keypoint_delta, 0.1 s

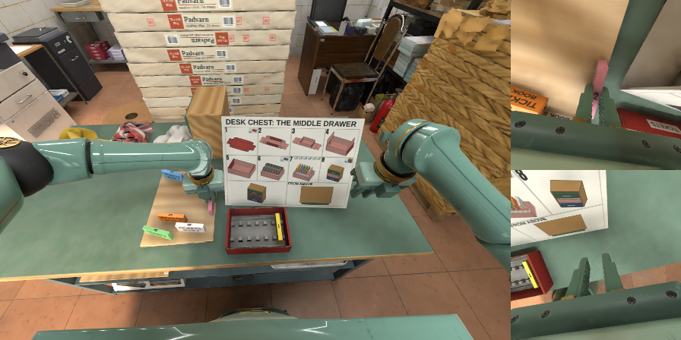R 279 423 273, -2 98 17, 100 1 1, 20. L -149 542 326, 0 100 0, 99 0 11, 11. Base. Head -2 50. Camera 589, 0 77 64, 100 0 0

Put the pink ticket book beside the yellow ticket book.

R500500500 L502457499489501497511501501 B500500500
